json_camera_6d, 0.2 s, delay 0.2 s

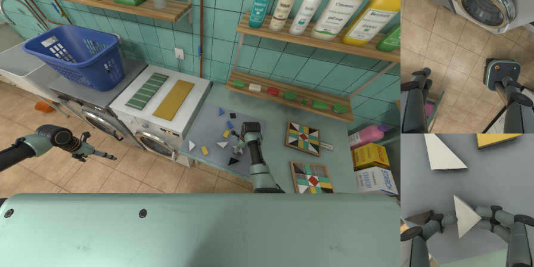R 239 96 836, 0 50 86, 64 -66 39, 28, tips 0 -24 129, 12 22 131, -12 22 131. L -511 124 671, 0 50 87, 100 0 0, 126, tips 0 75 145, 12 -74 147, -12 -74 147. Base. Camera 801, 0 -50 -87
{"right": {"position": [0.239, 0.096, 0.836], "rotation": [-0.765, -0.557, 0.322, 0.644, -0.661, 0.385], "gripper": 0.028, "thumb": [0.000, -0.024, 0.129], "index": [0.012, 0.022, 0.131], "middle": [-0.012, 0.022, 0.131]}, "left": {"position": [-0.511, 0.124, 0.671], "rotation": [0.002, -0.865, 0.501, 1.000, 0.001, -0.002], "gripper": 0.126, "thumb": [0.000, 0.075, 0.145], "index": [0.012, -0.074, 0.147], "middle": [-0.012, -0.074, 0.147]}, "base": [0.000, 0.000, 0.000]}

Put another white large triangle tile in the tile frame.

{"right": {"position": [0.296, 0.123, 0.817], "rotation": [-0.948, -0.275, 0.162, 0.319, -0.820, 0.475], "gripper": 0.014, "thumb": [0.000, -0.021, 0.128], "index": [0.012, 0.019, 0.130], "middle": [-0.012, 0.019, 0.130]}, "left": {"position": [-0.510, 0.124, 0.671], "rotation": [0.002, -0.866, 0.500, 1.000, 0.002, -0.001], "gripper": 0.126, "thumb": [0.000, 0.075, 0.145], "index": [0.012, -0.074, 0.147], "middle": [-0.012, -0.074, 0.147]}, "base": [0.000, 0.000, 0.000]}
